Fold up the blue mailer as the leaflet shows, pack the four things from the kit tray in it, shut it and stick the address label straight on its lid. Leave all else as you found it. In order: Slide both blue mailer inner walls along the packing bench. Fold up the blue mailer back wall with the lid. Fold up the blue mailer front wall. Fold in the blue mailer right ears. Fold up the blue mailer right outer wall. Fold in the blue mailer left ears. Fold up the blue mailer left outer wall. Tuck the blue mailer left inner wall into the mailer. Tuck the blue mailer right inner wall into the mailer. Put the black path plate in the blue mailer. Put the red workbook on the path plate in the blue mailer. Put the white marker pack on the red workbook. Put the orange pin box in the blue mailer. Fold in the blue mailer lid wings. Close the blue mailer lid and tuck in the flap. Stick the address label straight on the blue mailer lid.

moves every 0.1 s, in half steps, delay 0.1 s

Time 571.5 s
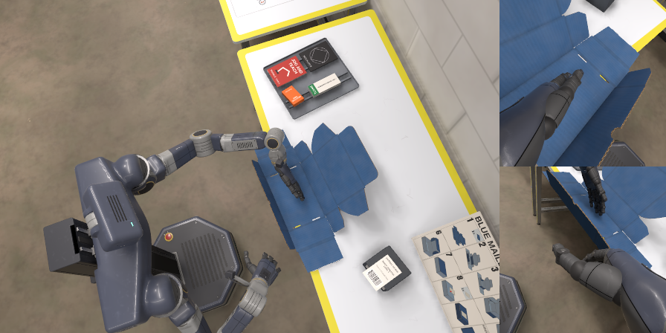C569 R464864282474596505556511582025t586563589i525603624m502603633r483595625l455588608e429863211 L483873354452563439413457524029t556396574i527357597m504346602r484355597l460377585e411851403

R505504506504506503500t500486506i499487502m501483500r502484500l504488502
R524516522518522509500t498492505i499487501m501483499r502485499l504488501 Lr478522515
R540526536530536516500t497496504i499488501m501484498r502485498l504488500
R547530541534542519500t497498503i499489501m501484497r502485497l504488499
R547532541533542517500t498498502i499490500m500487496r501488496l504490499
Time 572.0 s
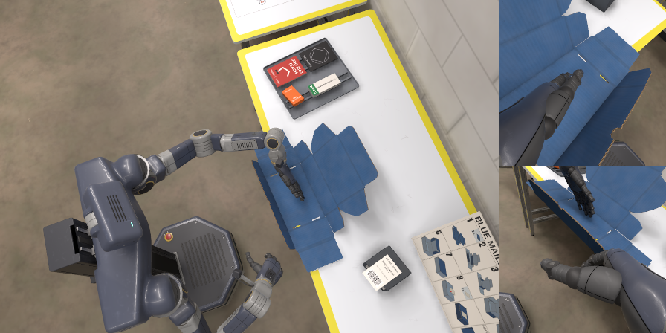C569 R469868287469593521568505574020t586543600i523582627m503574632r486570625l462569610e426869215 L483873354452563439413457524029t556396574i527357597m504346602r484355597l460377585e411851403

R544532541535542516500t500499500i499489499m500490496
R549530541532542515500t500499500i499488499m500494497r500497499l501497499e461540544
R558524545529538513500t500499500i499490499m500495497e484524535
R569516549523528511500t498499500i499490499
R579504548512516505500t486496510i499492499l499499500 Lr478520513
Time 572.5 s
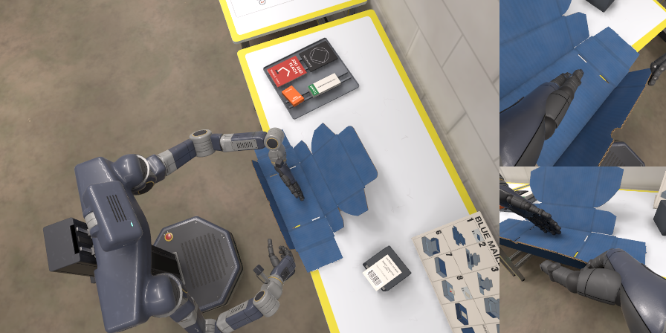C569 R484875300472575560590500543005t585542602i522564627m504559627r487557622l464558609e417880226 L483873354452563439413456524029t556396574i527357597m504346602r484356599l460377585e411851403

R583496551t484496512i499491498l498499500
R568494562t485496510i500492497l498499500 Lr478519512
R543494575t486497507m501501499l498499500
R509496587t486498506i501502500e542484526 Lr478518511
R485498583t483499507i502511503e526494525
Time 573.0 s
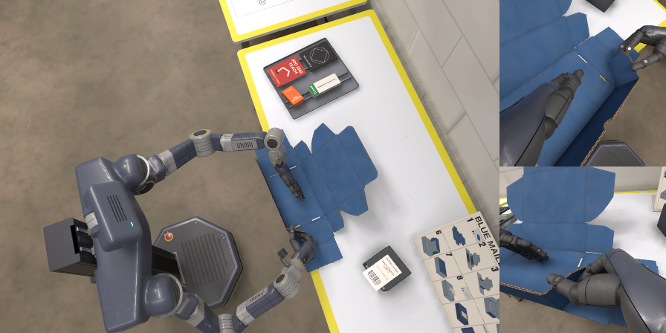C569 R503875316474571565593501537002t565536615i521549622m504557625r487557622l463557609e435874230 L483873354452563439413456523029t556396574i527357597m504346602r484357599l460377585e411851403

R484500550t480500506i501514504m500500501e510500515 Lr478517511
R502502504t477501505i500515504e501500502
R534504452500500500500t475501504i499510502e501494484 Lr477517511
R565508419t475501503i498502501e508484476 Lr477517510
R589512414t475502503i499493499e522474480 Lr476515508
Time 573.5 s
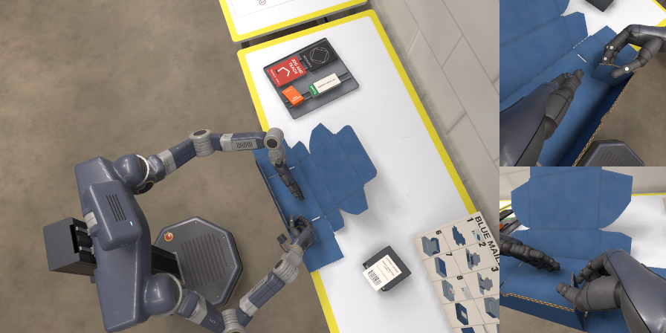C569 R503873324474570566593500537013t546534622i521566627m504557626r487557622l463558609e439872233 L482872354451562439413456524029t556396574i527357597m504346602r485360603l460377585e411851403

R604520426e535466494 Lr475511505
R615526448t471505503l505499500e550456511 Lr475508503
R612522478t478505500 Lr475507502
R603514510t491502499l504500500 Lr474503498
R591516531t499500500l503501500 Lr474500496
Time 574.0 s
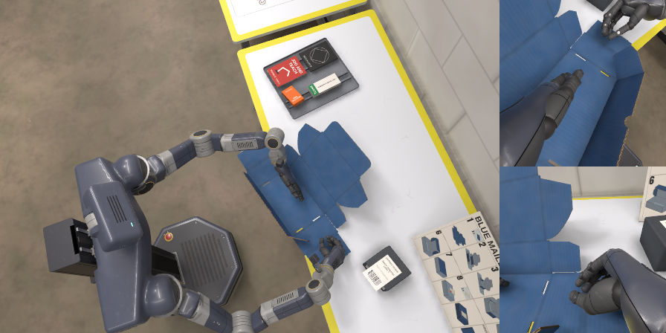C569 R531876309473570566593501537007t519537625i520560626m504557626r487557622l467557609e452860234 L483872354451562438414455524029t556396574i527357597m504346602r488369610l460377585e411851403

R569516555t503498501l503502500 Lr474499496
R543514570l503502500 Lr473498495
R495500549t502499500l503502500 Lr473498494
R448482517l503501500e475534459 Lr473496493
R422476500l501501500e460546437 Lr472495492
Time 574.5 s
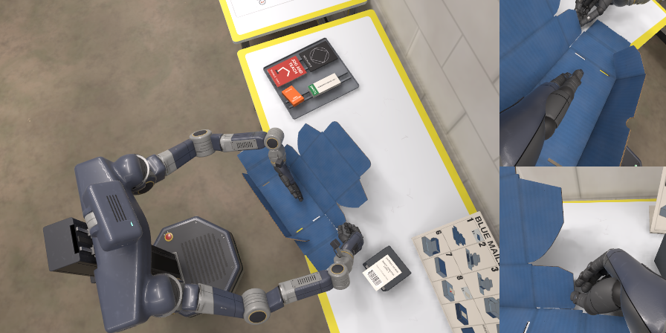C569 R544879322473571566593500537007t519536625i520560626m504557626r487557622l472559609e462851249 L482872354450561438414455525029t556396574i527357597m504346602r488366608l460377585e411851403

R405482502i500498500e450552444 Lr472494491
R403490521i500496499l499500500e453546463 Lr472493488
R418496560e475528494 Lr471492486
R444500577t496502500 Lr471492485
R469504555t489510497i500494499 Lr471492486
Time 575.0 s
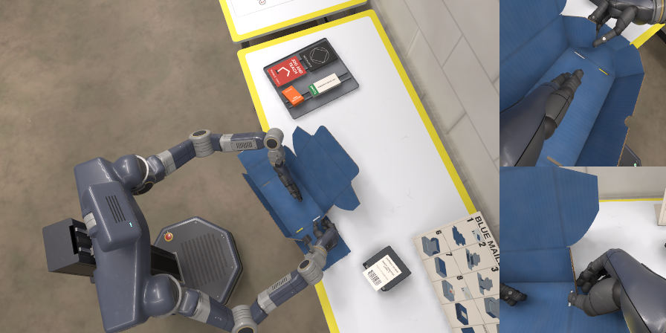C569 R520874329475571566593499536012t521532626i519560627m504557626r487557622l473560609e451863239 L482872354450561439414454524029t556396574i527357597m504346602r487360603l460377585e411851403

Rt493505498 Lr471494486
R501500502t497501499i500498500 Lr471493485
Rt500498501i500497499 Lr471496488
Ri500497499 Lr471498489
Ri500497500 Lr472500492
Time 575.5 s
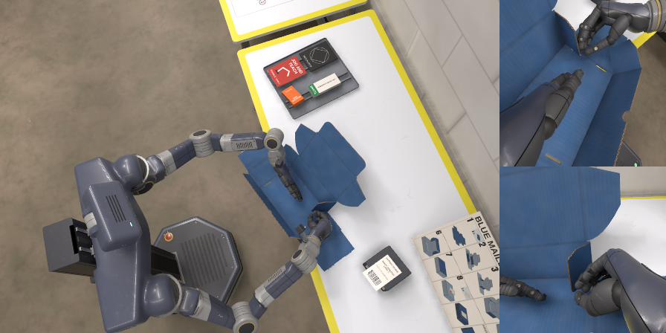C569 R518875334474571566593500536003t513538624i519555626m504557626r487557622l472560609e451863240 L482873354450561439414454524029t556396574i527357597m504346602r486354596l460377585e411851403

Lr472500492
Ri500499500 Lr472501492
R502502499 Lr472501493
Lr473501493
Lr473502494
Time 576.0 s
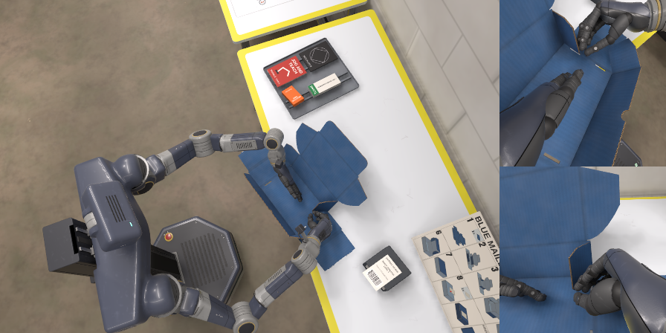C569 R518875333474571566593500537003t513537624i519552625m504557626r487557622l472560609e451863240 L482873354450561439414454524029t556396574i527357597m504346602r484351593l460377585e411851403

Lr473502494
R501502502 Lr473503495
R502502499 Lr473504495
R517502471 Lr473504495
R538504437 Lr473503494
R546514422 Lr473504496
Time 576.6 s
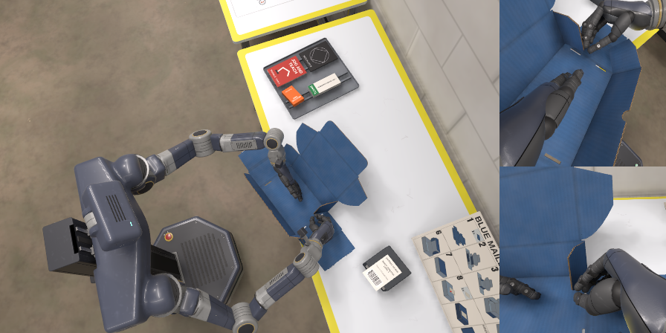C569 R520875329474571566593500537003t513537624i519552625m504557626r487557622l472560609e451863239 L482873354450562439414455524029t556396574i527357597m504346602r484352591l460377585e411851403

R543526425 Lr473504498
R528532453 Lr474504499
R510530484e496502496 Lr474504500
R502522499 Lr474504501
R499522498r499502501l497502501 Lr474505502
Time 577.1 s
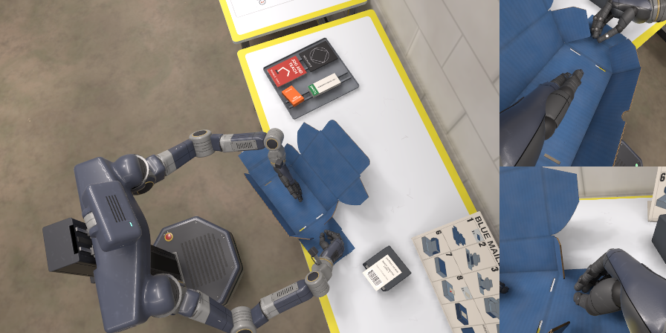C569 R528879316475570566593498537003t513537624i519552625m504557626r488556621l475559608e450863236 L482873354450562439414455525029t556396574i527357597m504346602r484351591l460377585e411851403

R491522495497504504500r498504501l497502502 L505520506500498518500
R479520490497508504500r497505502l496502502 L512520510500500518500r474508504
R471522487498512505500r496504501l496501501 L514520511502502517500r474507502
R470524488498512505500r497497500l496499500 L515522513502504517500
R469526486498510505500r499489498l498498499 L517522512502504517500r474504498
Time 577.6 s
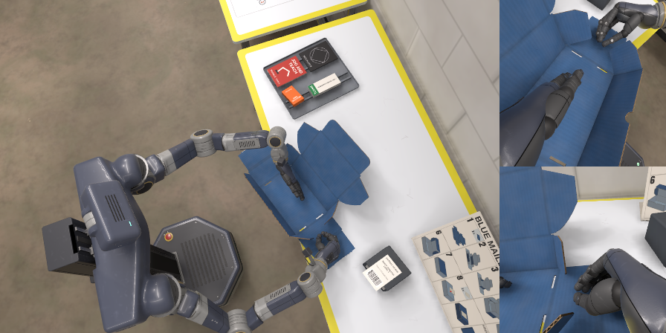C569 R524879314482571568596497529003t513537625i519552625m504557626r486566623l473561610e444867233 L484872356448562441415455528029t556396574i527357597m504346602r485359600l460377585e414848402

R468526489499512507500l499498499 L516524510500504518500
R469526491498512510500l501499498 L516524510500504518500r473499494
R468526494498510510500r499494499l501499498 L514524511502502517500r473496491
R474524497499506507500t500491502r499496499l501500499e476516492 L510526506503502516500r473492488
R483520502t501484503r499497500l500500501 L503526505
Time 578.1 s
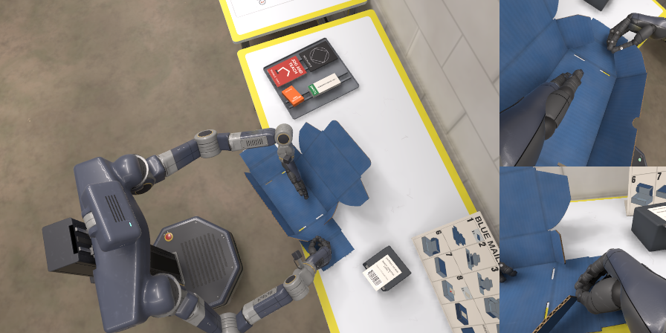C569 R518879310488571570598497520000t513544622i519554626m504557626r487556621l474559608e437872231 L488872358445561443416455531029t556396574i527357597m504346602r485367607l460377585e419844399

R487486491499498507500t501477504l499501501 L499526503502498517500r472490485
R480444474499496507500t501471504 Lr472489484
R465436446501492502500t502473503l499500501 Lr472490483
R443464421499488498500t501493501
R438498424498482483500t502516499e427526474 Lr472489482
